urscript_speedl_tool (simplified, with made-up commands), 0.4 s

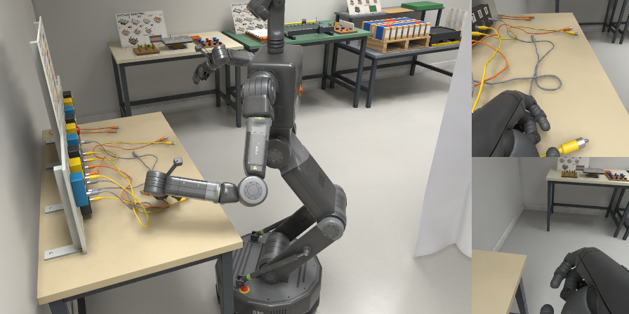R -216 643 1933, -55 83 -10, -19 -1 98, 12, tips 18 28 107, 18 66 108, 6 44 74, -10 40 66, -21 39 59. L -234 843 1248, 44 83 35, 63 0 -77, 12, tips 17 -28 106, 18 -67 108, 6 -43 74, -10 -40 66, -21 -39 60. Base. Camera 880, -1 48 88, 100 2 0

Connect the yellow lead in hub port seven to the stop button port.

right: speedl(in_tool([-0.001, 0.000, -0.001, 0.00, 0.00, 0.00]), a=5)
right: rq_move(224)
right: set_thumb([0.000, 0.000, 0.000])
right: set_index([0.000, 0.000, 0.000])
right: set_middle([0.000, 0.000, 0.000])
right: set_ring([0.000, 0.000, 0.000])
right: set_little([0.000, 0.000, 0.000])
left: speedl(in_tool([0.000, 0.001, 0.006, 0.00, 0.00, 0.00]), a=5)
left: rq_move(223)
left: set_thumb([0.000, 0.000, 0.000])
left: set_index([0.000, 0.000, 0.000])
left: set_middle([0.000, 0.000, 0.000])
left: set_ring([0.000, 0.000, 0.000])
left: set_little([0.000, 0.000, 0.000])
set_base([0.000, 0.000, 0.000])
